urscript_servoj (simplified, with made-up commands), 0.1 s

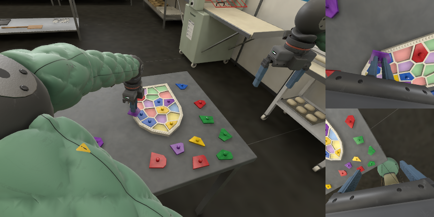R joints 101 18 -65 101 -73 115 -91, 638 68 307, 0 0 -100, 0 -100 0, 110. L joints -27 133 8 100 128 -63 89, 729 557 76, -1 0 -100, 97 -26 -1, 13. Torso joints 531. Base. Camera 178 482 615, 72 -7 -69, -3 -100 8
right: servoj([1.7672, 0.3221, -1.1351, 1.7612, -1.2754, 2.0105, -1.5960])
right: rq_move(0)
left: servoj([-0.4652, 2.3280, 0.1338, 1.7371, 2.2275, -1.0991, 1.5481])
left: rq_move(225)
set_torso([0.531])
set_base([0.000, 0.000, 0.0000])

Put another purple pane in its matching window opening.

right: servoj([1.7660, 0.3215, -1.1361, 1.7618, -1.2764, 2.0094, -1.5953])
left: servoj([-0.5374, 2.3366, 0.2161, 1.6876, 2.2163, -1.1187, 1.7287])
left: rq_move(236)
set_torso([0.532])
set_base([0.000, 0.000, -0.0006])
